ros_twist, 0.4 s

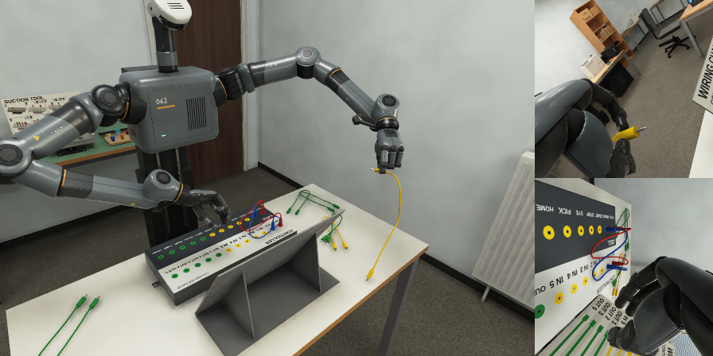R 384 -31 174, 70 25 -67, -34 94 0, 24, tips 17 26 123, 25 67 125, 6 67 125, -13 40 66. L 678 349 345, 21 -21 -95, -69 65 -30, 0, tips 17 -35 107, 25 -58 108, 6 -45 65, -13 -42 58. Base. Camera 1104 -448 763, -68 57 -46, 63 77 2

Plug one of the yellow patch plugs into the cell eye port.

right_twist: {linear: {x: 0.000, y: 0.000, z: 0.000}, angular: {x: 0.00, y: 0.00, z: 0.00}}
right_gripper: {position: 0.024}
right_thumb: {thumb_x: 0.000, thumb_y: 0.000, thumb_z: 0.000}
right_index: {index_x: 0.000, index_y: 0.000, index_z: 0.000}
right_middle: {middle_x: 0.000, middle_y: 0.000, middle_z: 0.000}
right_ring: {ring_x: 0.000, ring_y: 0.000, ring_z: 0.000}
left_twist: {linear: {x: -0.008, y: -0.020, z: 0.102}, angular: {x: -0.13, y: -0.12, z: -0.30}}
left_gripper: {position: 0.000}
left_thumb: {thumb_x: 0.000, thumb_y: 0.000, thumb_z: 0.000}
left_index: {index_x: 0.000, index_y: 0.000, index_z: 0.000}
left_middle: {middle_x: 0.000, middle_y: 0.000, middle_z: 0.000}
left_ring: {ring_x: 0.000, ring_y: 0.000, ring_z: 0.000}
cmd_vel: {linear: {x: 0.000, y: 0.000}, angular: {z: 0.000}}
